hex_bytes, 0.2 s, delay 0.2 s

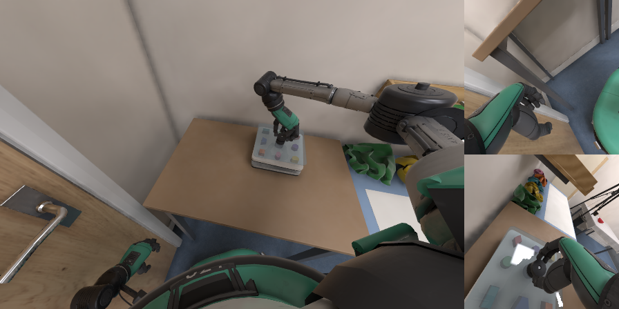R 212 434 454, 0 100 0, 91 0 -42, 32, tips 14 23 125, 24 70 126, 5 70 125, -10 43 56, -22 41 51. L -289 708 62, -1 100 0, -21 -1 -98, 40, tips 15 -19 125, 21 -74 125, 4 -74 125, -12 -75 122, -27 -77 109. Base. Camera 1353, 1 78 63, 100 -2 0

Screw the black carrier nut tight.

8008008008008008007D87FC7A17FF80187280180B88F8028017D882C8087E682580080080080080080094C800800800800800800800800800800800800800800800800800800
